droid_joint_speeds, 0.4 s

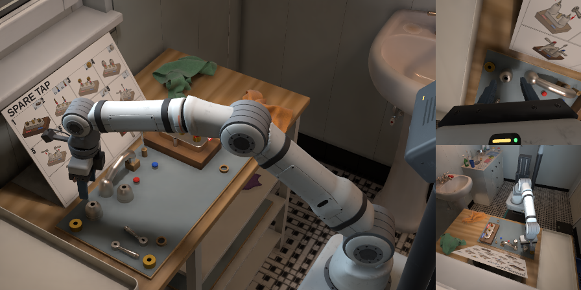R joints -20 43 59 0 74 -4, 704 239 109, 7 2 -100, 42 -91 1, 51. Torso joints 296. Base. Camera -123 968 1215, 39 -63 -67, -84 -54 1

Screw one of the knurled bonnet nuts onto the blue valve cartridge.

[-0.16, 0.32, -0.36, -0.01, 0.19, -0.18, 0.53, 0.000, 0.000, 0.000, 0.000]
